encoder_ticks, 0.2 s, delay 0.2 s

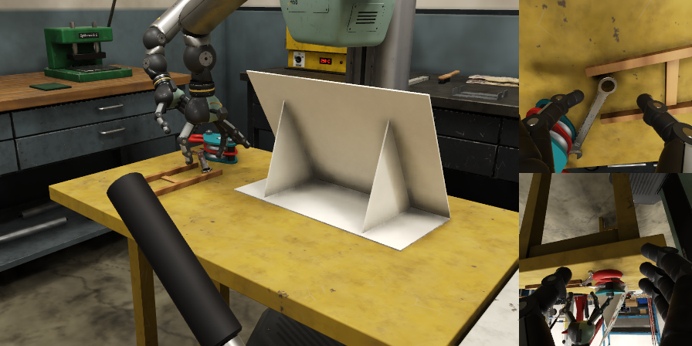R joints 78 76 -113 103 -44 31 -72, 378 -299 905, -11 67 -73, -99 -16 1, 79, tips 0 -49 145, 23 47 147, 0 48 146, -23 48 146. L joints 90 14 -113 103 -68 -3 3, 429 30 911, -4 0 -100, 100 8 -4, 61, tips 0 46 145, 23 -102 129, 0 -33 147, -23 -102 130. Torso joints 830. Base. Camera 864 1139 1263, -44 -84 -32, -89 46 0
2937,2914,760,3219,1542,2404,1225,79,0,-49,145,23,47,147,0,48,146,-23,48,146,3068,2209,767,3225,1277,2011,2079,61,0,46,145,23,-102,129,0,-33,147,-23,-102,130,830,0,0,2048

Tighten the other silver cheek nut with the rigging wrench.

2937,2914,760,3219,1542,2404,1225,80,0,-49,145,23,48,147,0,48,146,-23,48,146,3053,2205,758,3211,1288,1998,2068,40,0,31,145,23,-102,129,0,-26,147,-23,-102,129,830,0,0,2048
